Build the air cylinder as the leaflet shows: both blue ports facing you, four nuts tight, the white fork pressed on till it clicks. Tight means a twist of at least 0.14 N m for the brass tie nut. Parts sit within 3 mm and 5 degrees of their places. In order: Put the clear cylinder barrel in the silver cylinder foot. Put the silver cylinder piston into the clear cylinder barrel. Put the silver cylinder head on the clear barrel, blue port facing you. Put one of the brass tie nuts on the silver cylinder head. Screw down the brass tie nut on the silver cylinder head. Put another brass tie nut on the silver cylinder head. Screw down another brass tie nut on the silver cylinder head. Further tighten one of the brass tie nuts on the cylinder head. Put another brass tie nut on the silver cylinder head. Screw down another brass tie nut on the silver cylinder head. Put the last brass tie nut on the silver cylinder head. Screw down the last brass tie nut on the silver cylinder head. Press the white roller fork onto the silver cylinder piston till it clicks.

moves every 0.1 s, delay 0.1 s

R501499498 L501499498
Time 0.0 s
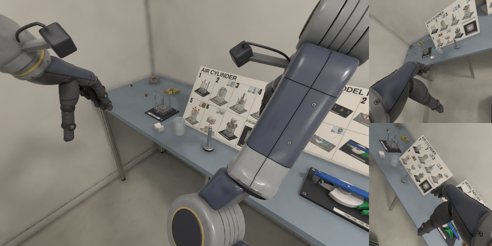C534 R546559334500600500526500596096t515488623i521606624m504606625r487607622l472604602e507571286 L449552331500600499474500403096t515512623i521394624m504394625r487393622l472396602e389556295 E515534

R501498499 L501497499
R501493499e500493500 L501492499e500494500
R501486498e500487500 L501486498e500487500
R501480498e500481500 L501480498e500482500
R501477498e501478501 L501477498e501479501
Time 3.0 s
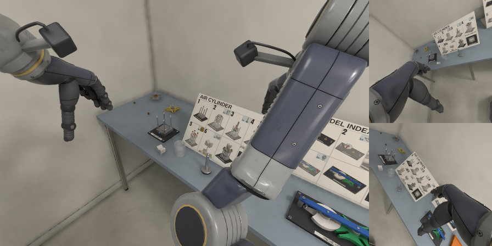C534 R548557335501600505524495597096t515488623i521606624m504606625r487607622l472604602e510571287 L449552331500600499474499403096t515512623i521394624m504394625r487393622l472396602e389556294 E515534

R516487503509497497500e516503510
R519484503511496496500e520504512
R521482502512495494500e523506513
R523478501513495492500e528505514
R524476500514494490500e532506514
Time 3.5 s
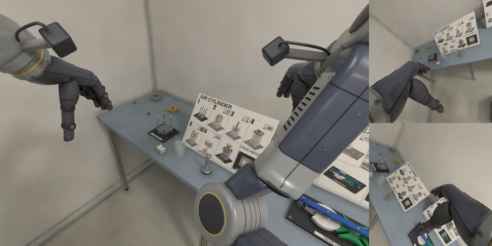C534 R559547338510596525515473595096t515488623i521606624m504606625r487607622l472604602e521573294 L449552331500600499474499403096t515512623i521394624m504394625r487393622l472396602e389556294 E515534

R524474497515493488500e535506513
R523473495516492485500e536507511
R521472492516492482500e539506509
R518472489515492480500e545509508
R515473487514491477500e548507505
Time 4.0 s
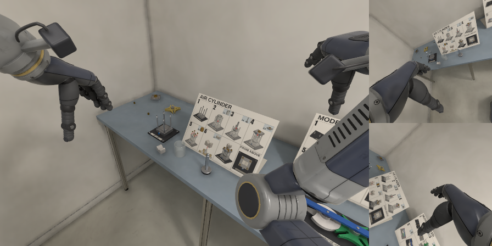C534 R571532337532578554488447584096t515488623i521606624m504606625r487607622l472604602e543577300 L449552331500600499474499403096t515512623i521394624m504394625r487393622l472396602e389556294 E515534

R511476486512490474500e549508502
R507481485510491473500e552510498
R504488486508492473500e555509492
R502495488504492475500e556510488
R502504491500493480500e556509483
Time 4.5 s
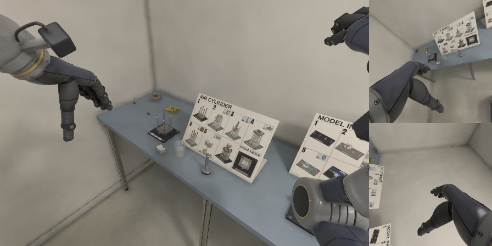C534 R574522331553545571448450570096t515488623i521606624m504606625r487607622l472604602e571581297 L449552331500600499474499403096t515512623i521394624m504394625r487393622l472396602e389556294 E515534

R504513495497495485500e556509477
R507522499494497490500e553510472
R511530501490498496500e550510468
R514535501488499500500e546508464
R517540499486500503500e543508460
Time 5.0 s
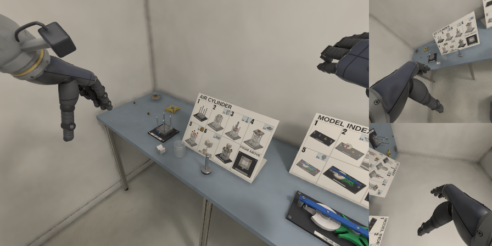C534 R578533330557544569437469571096t515488623i521606624m504606625r487607622l472604602e595584286 L449552331500600499474499403096t515512623i521394624m504394625r487393622l472396602e389556294 E515534

R518543495485501506500e538508458
R519545492485502508500e534507455
R519547489484503510500e529507454
R518547485484504512500e524506454
R516546481484505513500e520506454
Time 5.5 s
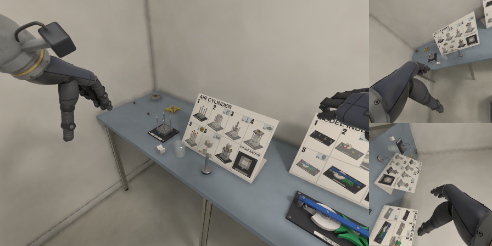C534 R587559327552569551444483581096t515488623i521606624m504606625r487607622l472604602e614588262 L449552331500600499474499403096t515512623i521394624m504394625r487393622l472396602e389556294 E515534

R515544478485505514500e515506455
R513540477486506515500e511505457
R510537476487506516500e508504458
R507534476488507516500e505504462
R505530476489507515500e502503466
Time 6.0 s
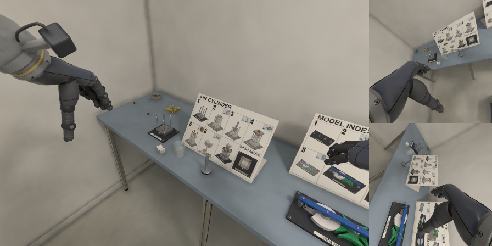C534 R593583314533591525457492590096t515488623i521606624m504606625r487607622l472604602e622591237 L449552331500600499474499403096t515512623i521394624m504394625r487393622l472396602e389556295 E515534

R503525477490507514500e501502468
R502521479491506514500e499502472
R500518481493506512500e498503476
R500515484494505510500e498501479
R499511486495504509500e498501483
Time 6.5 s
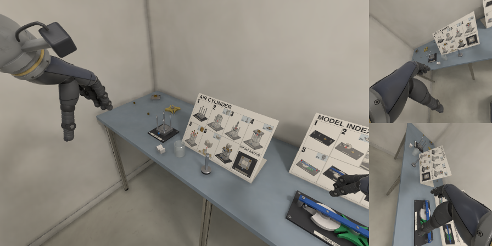C534 R594596302511599506469497595096t515488623i521606624m504606625r487607622l472604602e622593221 L449552331500600499474499403096t515512623i521394624m504394625r487393622l472396602e389556295 E515534

R499508489496504508500e497501489
R499506492497503505500e498501492
R499503495498502503500e499501496
Re500501499
hold
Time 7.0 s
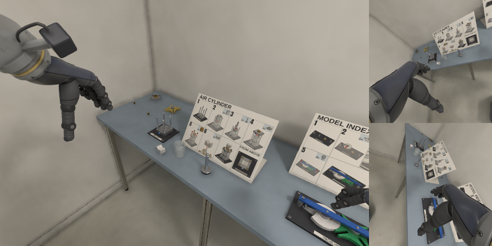C534 R593600298500600500475500597096t515488623i521606624m504606625r487607622l472604602e621594214 L449552331500600499474499403096t515512623i521394624m504394625r487393622l472396602e389556295 E515534

hold
hold
hold
R500499498
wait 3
B501502499
B503506497
B505511494
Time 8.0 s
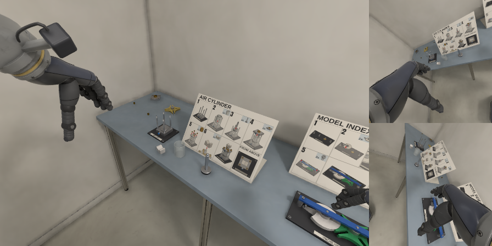C534 R593600298500600500475500597096t515488623i521606624m504606625r487607622l472604602e621594214 L449552331500600500474500403096t515512623i521394624m504394625r487393622l472396602e388556295 E515534

B507516491
B510522488
B513527485
B515532483
B517536481
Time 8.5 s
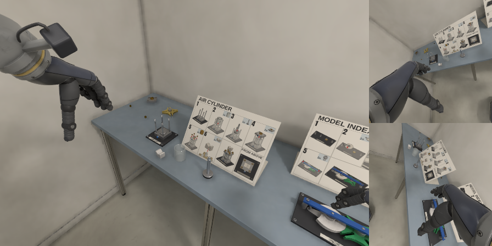C534 R593600298500600500475500597096t515488623i521606624m504606625r487607622l472604602e622594214 L449552332500600500474500403096t515512623i521394624m504394625r487393622l472396602e389556293 E515534

B519540478
B522544475
B524548473
B525552472
B526555470
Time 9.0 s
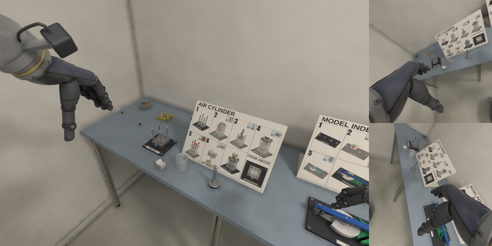C534 R593600298500600500475500597096t515488623i521606624m504606625r487607622l472604602e623594214 L449552332500600499474500403096t515512623i521394624m504394625r487393622l472396602e390556292 E515534

R498499499 B528557468
B530560467
B531562466
B531563465
B532564464
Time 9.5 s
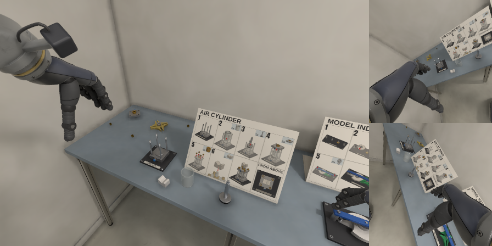C534 R593600298500600500475500597096t515488623i521606624m504606625r487607622l472604602e624594214 L449552332500600499474500403096t515512623i521394624m504394625r487393622l472396602e391556291 E515534

B532565464
B532566464
B532566464
B533565464
B532564464
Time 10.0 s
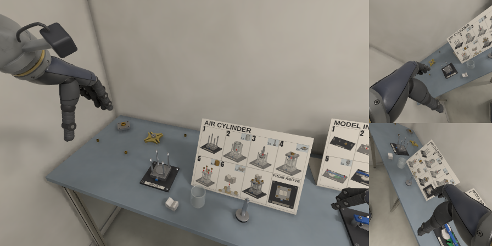C534 R593600298500600500475500597096t515488623i521606624m504606625r487607622l472604602e624594213 L449552331500600499474500403096t515512623i521394624m504394625r487393622l472396602e391556291 E515534

B531563465
B530561466
B529559468
B528557469
B526554470
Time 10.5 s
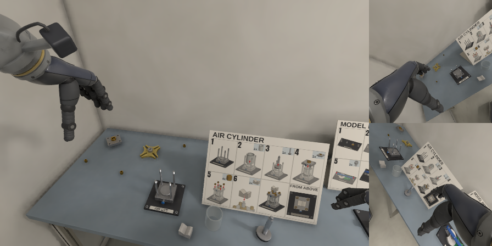C534 R593600298500600500475500597096t515488623i521606624m504606625r487607622l472604602e624594213 L449552331500600499474499403096t515512623i521394624m504394625r487393622l472396602e391556291 E515534

B525550472
B523547474
B521543476
B518539479
B516534481
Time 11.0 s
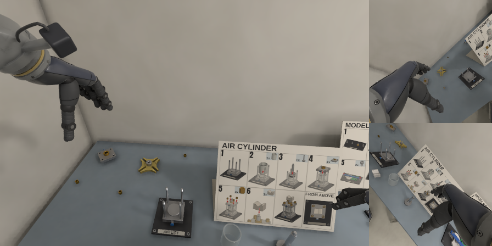C534 R593600298500600499475501597096t515488623i521606624m504606625r487607622l472604602e623594213 L449552331500600499474499403096t515512623i521394624m504394625r487393622l472396602e390556292 E515534

B514530484
B512525486
B509520489
B507515492
B505510495
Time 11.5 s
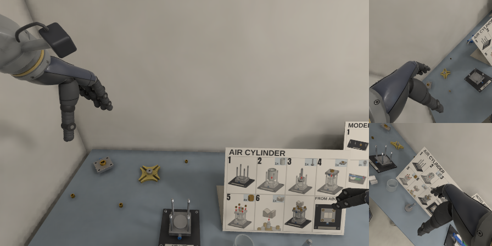C534 R593600297500600499475501597096t515488623i521606624m504606625r487607622l472604602e622594213 L449552331500600499474499403096t515512623i521394624m504394625r487393622l472396602e390556293 E515534

hold
hold
hold
hold
hold
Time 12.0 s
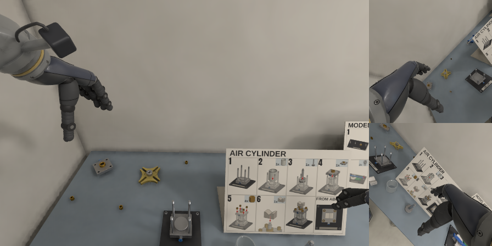C534 R593600298500600500475500597096t515488623i521606624m504606625r487607622l472604602e621594214 L449552331500600499474500403096t515512623i521394624m504394625r487393622l472396602e388556295 E515534

hold
hold
hold
hold
E500505
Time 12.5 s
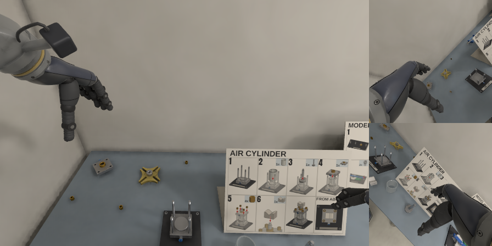C534 R593600298500600500475500597096t515488623i521606624m504606625r487607622l472604602e621594214 L449552331500600499474499403096t515512623i521394624m504394625r487393622l472396602e389556295 E515534

E500520
E500539
E500546
E500535
hold
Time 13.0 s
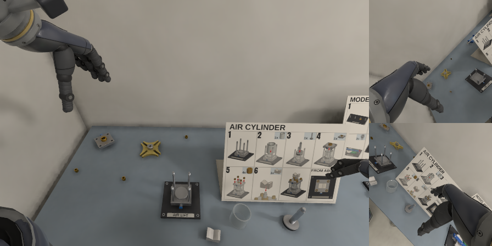C543 R593597299500600500475500597096t515488623i521606624m504606625r487607622l472604602e621591215 L449549333500600499474499403096t515512623i521394624m504394625r487393622l472396602e389553296 E515543

hold
hold
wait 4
Rr500499500
Ri501500500m501500500r500480501l501492504
Ri502500500m502500500r501448487l503463506
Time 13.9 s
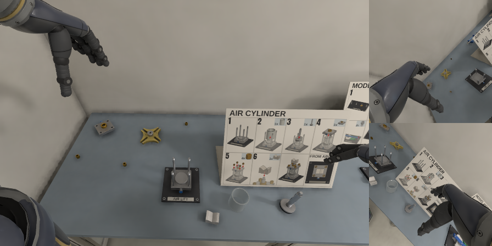C545 R593596299500600500475500597096t515488623i521606624m504606625r487606622l472604602e621590216 L449548333500600499474499403096t515512623i521394624m504394625r487393622l472396602e389552297 E515545

Rr502436457l507439486
Ri502500500r502456447l507444457
Rr502484459l505472452
Rr501498485l501496470
Rr500500498l500501493
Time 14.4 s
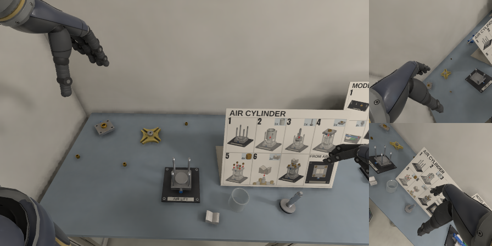C545 R593596299500600500475500597096t515488623i524605624m506606625r490540570l479538565e621590216 L449548333500600499474499403096t515512623i521394624m504394625r487393622l472396602e389552297 E515545

Rt500504501i500493501m500496500r500500497l500500498 L500497499
Ri500492501m500495500 L500491499
Rt500504501i500493501m500495500l500500498 L500491499
Rt500506501i500497500m500495500
Rm500495500
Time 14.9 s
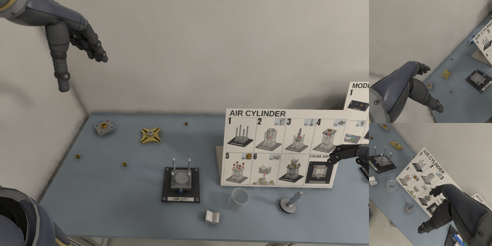C545 R593596299500600500475500597093t515492624i524597626m506601625r490540566l479539560e621590216 L449545333500600499474499403096t515512623i521394624m504394625r487393622l472396602e389550297 E515545

Rt500506501i500498500m500498500l500500499
Rt500515502i500492501m500493501r500500498l500500498
Rt500502500i500498500m500498500r500501500l500500499
Rt500509501i500495501m500494500r500501498l500501499
Rt500493498i500505499m501502499r500500501l500500501 L499499498
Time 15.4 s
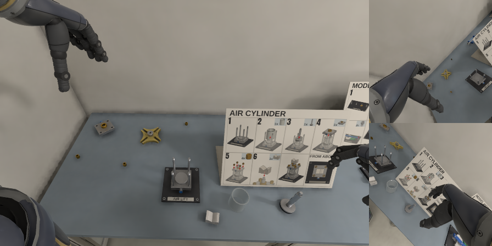C545 R593596299500600500475500597075t515503626i524592626m506594626r490540565l479539559e621590216 L449545333500600499474499403096t515512623i521394624m504394625r487393622l472396602e389550297 E515545

L499499497
hold
hold
hold
L499507511500503500500e495500492
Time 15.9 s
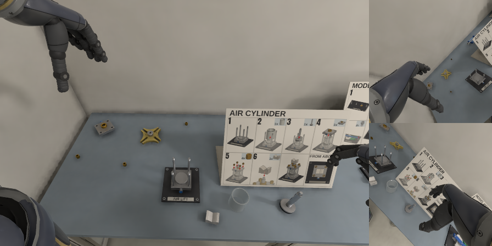C545 R593596299500600500475500597084t515498624i524596625m507596625r490540566l478539559e621590216 L449545333500600499474499403096t515512623i521394624m504394625r487393622l472396602e389550297 E515545

R498501500 L498514524500506500500e491501486
R489509502500499500500 L496520533500508500500e491500484
R479518505500498500500 L496523540501509500500e495504492
R471526508500497500500 L495524544501510500500e500515505
R466531509500496500500 L496525545501510499500e506520515
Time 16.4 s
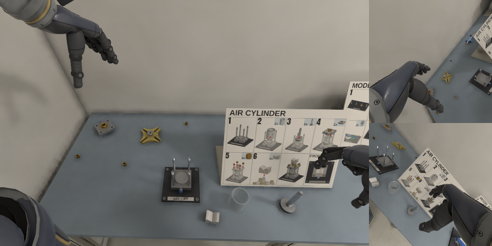C545 R585603302500600499472501596084t515498624i524596625m507596625r490540566l478539559e620594218 L448556352500600499459499409096t515512623i521394624m504394625r487393622l472396602e387552293 E515545

R464534510501496500500 L496526544501510499500e508519516
R463534510501496500500 L496525543501510500500
R462534509501496500500 L496524541501510500500e514520522
R463534509501496500500e494511508 L497522538501509500500e516519521
R463534509500496500500e487518516 L498519531501507500500
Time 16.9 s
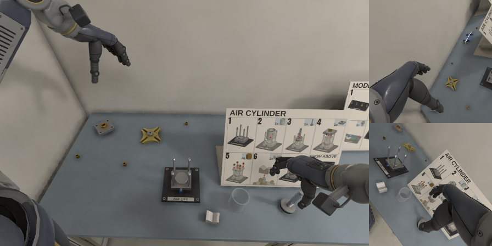C545 R565622308500600500465500594084t515498624i524596625m507596625r490540566l478539559e615603225 L446569375500600499443499418096t515512623i521394624m504394625r487393622l472396602e393562303 E515545

R464533509500497500500e483523519 L499513522501505500500
R465532509500497500500 L499507511501503501500
R468529508501497500500
R474524506501497500500 L500499498501500500500
R482518504
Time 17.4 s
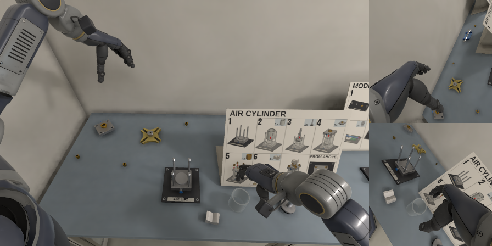C545 R548638312500600500460500591084t515498624i524596625m507596625r490540566l478539559e608612232 L445573381500600500439500421096t515512623i521394624m504394625r487393622l472396602e396564306 E515545

R490509502500499500500 L501499499
hold
hold
hold
hold
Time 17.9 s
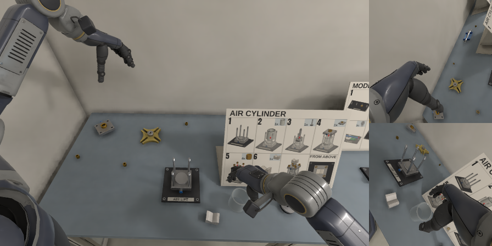C545 R544642314500600499458501591084t515498624i524596625m507596625r490540566l478539559e605615235 L445573381500600500439500420096t515512623i521394624m504394625r487393622l472396602e396564306 E515545

hold
L501499498
L501498498
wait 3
R502509499
R503518499
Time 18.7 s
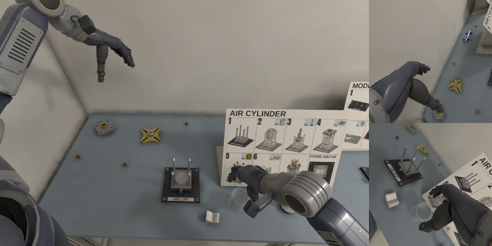C545 R544641314500600500458501591084t515498624i524596625m507596625r490540566l478539559e605615235 L446573381500600500439500420096t515512623i521394624m504394625r487393622l472396602e396564306 E515545

R503522498
R501521498
R501517499
R500512499
R500507499
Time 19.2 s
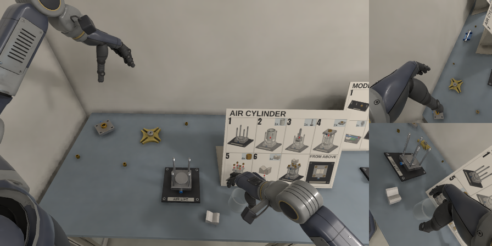C545 R545652314500600500458501591084t515498624i524596625m507596625r490540566l478539559e603617230 L446573381500600500439500420096t515512623i521394624m504394625r487393622l472396602e396564306 E515545

hold
hold
hold
Rt500506500i500494500m500494500
hold
Rt500506500i500494500
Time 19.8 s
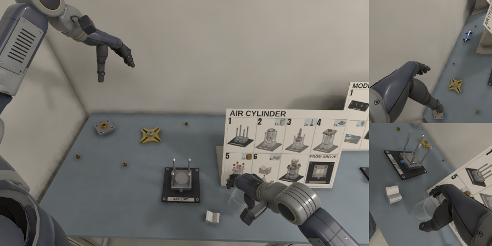C545 R545654314500600500458501591078t515500624i524593625m507593625r490540566l478539559e603617229 L446573381500600500439500420096t515512623i521394624m504394625r487393622l472396602e396564306 E515545

Rt500506500i500494500m500495500
Rt500506500i500494500m500495500
Rt500506500i500494500m500495500
Rt500505500i500494500m500495500
Rt500505500i500494500m500495500
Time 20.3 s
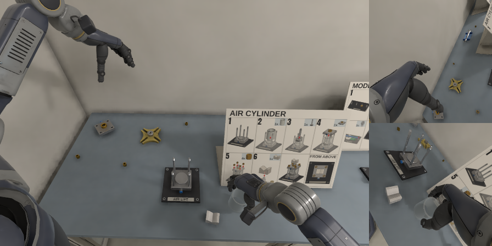C545 R545654314500600500458501591061t515509624i524584625m507586625r490540566l478539559e603617229 L446573381500600500439500420096t515512623i521394624m504394625r487393622l472396602e396564306 E515545

Rt500505500i500495500m500495500
Ri500495500m500495500
Rt500499500i500500501m500495500
Rt500502500i500499500m499500500
Rt500508500i500497500m500499500r500501498l501500499
Rt501515499i499494499m500497499r500500497l501500497
Ri499494499m500495499
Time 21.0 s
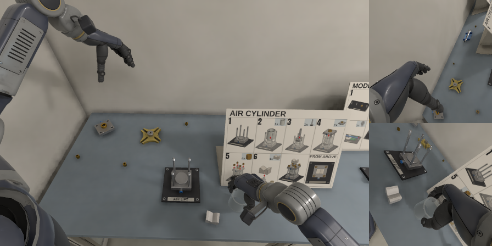C545 R545654314500600500458501591054t515511624i524580626m506581625r490540566l479539559e603617229 L446573381500600500439500420096t515512623i521394624m504394625r487393622l472396602e396564306 E515545

Rt501514498i499492499m500493499r500500497
Rr500500497l501501497
hold
Rr500500497
R501492499t500513499r500500497l500500498
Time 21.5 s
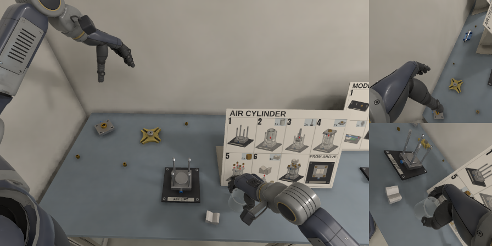C545 R545654314500600500458501591052t515513624i524579625m506580625r490540561l479540555e603617229 L446573381500600500439500420096t515512623i521394624m504394625r487393622l472396602e396564306 E515545

R501479499
R498467499501497501500
R495459501500492501500r499501498l500501498e514483526
R493456503500488500500e517477534
R490458504500484500500
